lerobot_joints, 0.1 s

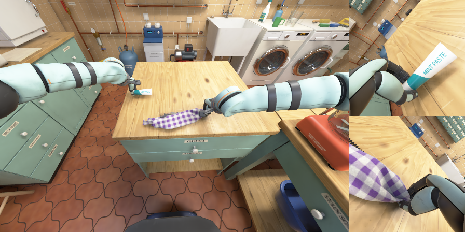R joints 111 68 -104 118 69 -67 110, 568 -174 836, 3 0 -100, 100 0 3, 0, tips 13 36 103, 17 48 105, 3 50 105. L joints 108 49 -101 69 91 -53 69, 730 181 841, 0 0 -100, -100 -1 0, 17, tips 13 -25 104, 18 -54 105, 3 -56 105. Torso joints 140. Base. Head -3 34. Camera 222 -5 1242, 64 -4 -77, -5 -100 1
{"right_j1.pos": 110.7, "right_j2.pos": 68.3, "right_j3.pos": -103.6, "right_j4.pos": 117.9, "right_j5.pos": 69.2, "right_j6.pos": -67.5, "right_j7.pos": 109.7, "right_grip.pos": 0, "right_thumb_x.pos": 13.0, "right_thumb_y.pos": 36.2, "right_thumb_z.pos": 103.1, "right_index_x.pos": 16.9, "right_index_y.pos": 48.3, "right_index_z.pos": 105.4, "right_middle_x.pos": 3.4, "right_middle_y.pos": 49.5, "right_middle_z.pos": 104.7, "left_j1.pos": 108.0, "left_j2.pos": 49.3, "left_j3.pos": -101.1, "left_j4.pos": 69.0, "left_j5.pos": 91.4, "left_j6.pos": -52.9, "left_j7.pos": 69.5, "left_grip.pos": 22, "left_thumb_x.pos": 12.9, "left_thumb_y.pos": -24.8, "left_thumb_z.pos": 104.1, "left_index_x.pos": 17.6, "left_index_y.pos": -53.5, "left_index_z.pos": 105.1, "left_middle_x.pos": 3.3, "left_middle_y.pos": -56.1, "left_middle_z.pos": 105.2, "t1.pos": 139.6, "forward.pos": 0.0, "left.pos": 0.0, "turn_left.pos": 0.0, "pan.pos": -3.0, "tilt.pos": 34.4}

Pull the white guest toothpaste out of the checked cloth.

{"right_j1.pos": 110.7, "right_j2.pos": 68.3, "right_j3.pos": -103.6, "right_j4.pos": 117.9, "right_j5.pos": 69.2, "right_j6.pos": -67.4, "right_j7.pos": 109.6, "right_grip.pos": 0, "right_thumb_x.pos": 14.7, "right_thumb_y.pos": 47.8, "right_thumb_z.pos": 98.3, "right_index_x.pos": 16.5, "right_index_y.pos": 37.5, "right_index_z.pos": 101.3, "right_middle_x.pos": 3.7, "right_middle_y.pos": 46.1, "right_middle_z.pos": 103.3, "left_j1.pos": 107.5, "left_j2.pos": 49.1, "left_j3.pos": -101.2, "left_j4.pos": 69.2, "left_j5.pos": 90.4, "left_j6.pos": -52.3, "left_j7.pos": 70.2, "left_grip.pos": 3, "left_thumb_x.pos": 13.7, "left_thumb_y.pos": -39.1, "left_thumb_z.pos": 100.0, "left_index_x.pos": 17.6, "left_index_y.pos": -44.0, "left_index_z.pos": 102.1, "left_middle_x.pos": 3.6, "left_middle_y.pos": -50.9, "left_middle_z.pos": 103.1, "t1.pos": 139.6, "forward.pos": 0.1, "left.pos": 0.1, "turn_left.pos": 0.0, "pan.pos": -3.0, "tilt.pos": 34.5}
